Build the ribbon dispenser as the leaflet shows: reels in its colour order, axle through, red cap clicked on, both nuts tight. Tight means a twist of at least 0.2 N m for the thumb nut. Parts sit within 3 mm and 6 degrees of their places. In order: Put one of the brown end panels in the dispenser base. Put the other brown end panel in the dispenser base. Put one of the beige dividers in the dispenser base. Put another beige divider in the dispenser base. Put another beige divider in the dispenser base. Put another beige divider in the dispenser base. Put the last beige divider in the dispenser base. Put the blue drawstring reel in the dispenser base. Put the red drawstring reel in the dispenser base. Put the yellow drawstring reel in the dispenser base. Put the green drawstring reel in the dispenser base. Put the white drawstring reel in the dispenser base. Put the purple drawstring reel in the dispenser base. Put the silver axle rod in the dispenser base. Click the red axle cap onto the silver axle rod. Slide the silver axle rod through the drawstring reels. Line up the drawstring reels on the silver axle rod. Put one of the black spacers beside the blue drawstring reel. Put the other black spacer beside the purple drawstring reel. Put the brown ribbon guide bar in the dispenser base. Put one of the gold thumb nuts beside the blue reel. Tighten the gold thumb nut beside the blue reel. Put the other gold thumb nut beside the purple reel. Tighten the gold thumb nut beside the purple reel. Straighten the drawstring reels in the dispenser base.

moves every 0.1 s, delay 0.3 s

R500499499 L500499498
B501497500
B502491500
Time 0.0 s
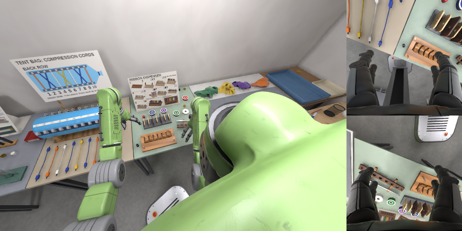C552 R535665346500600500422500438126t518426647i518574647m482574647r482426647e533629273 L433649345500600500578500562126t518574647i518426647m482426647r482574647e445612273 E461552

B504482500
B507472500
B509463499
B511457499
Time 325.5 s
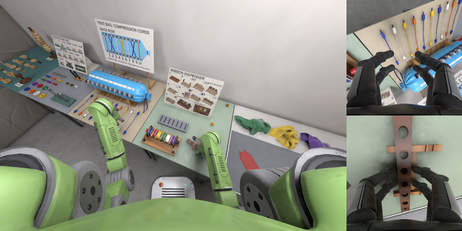C557 R552697309506599509560490580032t518476646i518523646m482524646r482477646e552626227 L411654349475588540433454559044t518530647i518470647m482470647r482530647e448634259 E500557

Rt500499501i500500501m500501501r500500501
Rt500505498i500491497m500491497r500510497
Rt500513495i500480492m500481493r500520492
Rt500518493i500475488m500475489r500526488
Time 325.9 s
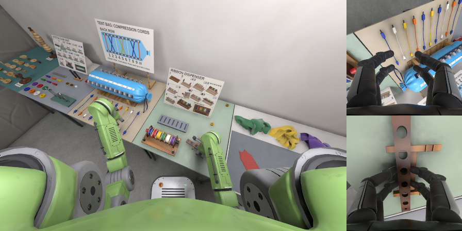C557 R552697309506599509560490580026t518478646i518520646m482521646r482479646e552626227 L411654349475588540433454559044t518530647i518470647m482470647r482530647e448634259 E500557

Rt500516494i500476490r500525489
Ri500477490m500477490
Rm500478491
hold
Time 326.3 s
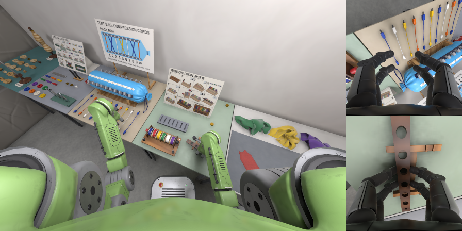C557 R552697309506599508560490580022t518480646i518518645m482519645r482481646e552626227 L411654349475588540433454559044t518530647i518470647m482470647r482530647e448634259 E500557

hold
R500494499
R500488498
R497484495499499500500e501500496 Le500499500
R494481492499498500500e503502493 Le500498500
R489479485500496501500
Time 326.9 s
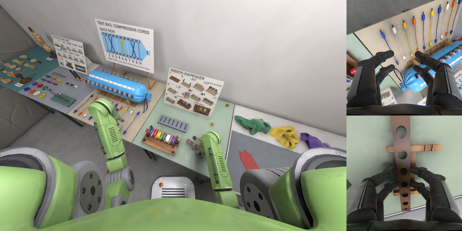C557 R552696308506599509560490580022t518480646i518518645m482519645r482481646e552626227 L411654349475588540433454559044t518530647i518470647m482470647r482530647e448634259 E500557

R484480478499495501500
R479482475499494500500
R476485476499493500500
R473488483498493501500
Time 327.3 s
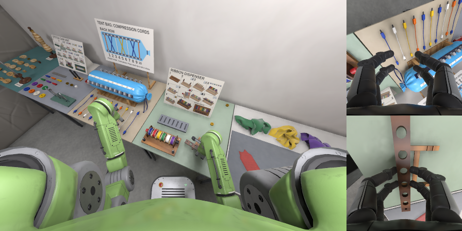C557 R547686302505600508555490583022t518480646i518518645m482519645r482481646e555623221 L411653349475588540433454559044t518530647i518470647m482470647r482530647e448634259 E500557

R470490491498494502500
R465493498498495501500
R462495502498495501500
R461496504498495502500
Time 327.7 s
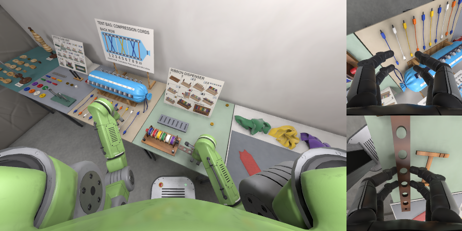C557 R536681296504600507547492588022t518480646i518518645m482519645r482481646e562619220 L411653349475588540433454559044t518530647i518470647m482470647r482530647e448634260 E500557

R462497505498496502500
R463497508499497501500
R464498511
R465499513
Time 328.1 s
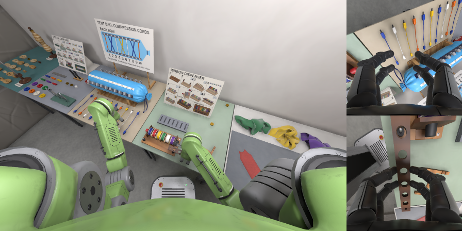C557 R519679297502600505541495591022t518480646i518518645m482519645r482481646e562620231 L411653349475588540433454559044t518530647i518470647m482470647r482530647e448634259 E500557

R465500515
R465500516
R465500516
R466500515
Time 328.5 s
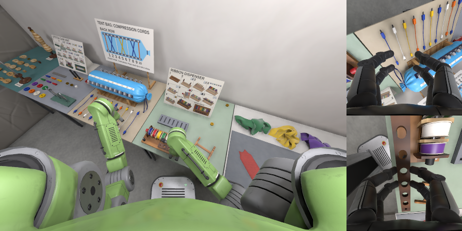C557 R506679302502600505540495592022t518480646i518518645m482519645r482481646e557621240 L411653349475588540433454559044t518530647i518470647m482470647r482530647e448634259 E500557

R468500514
R471501513
R474502512
R478505511
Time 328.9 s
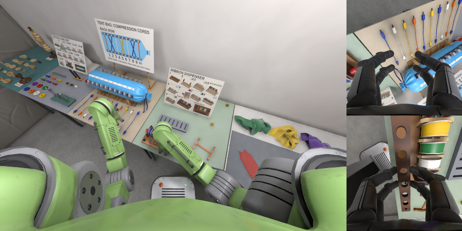C557 R489679310503600504540495592022t518480646i518518645m482519645r482481646e543621254 L411653349475588540433454559044t518530647i518470647m482470647r482530647e449634259 E500557

R482505509
R487504506
R491503504
R496502502
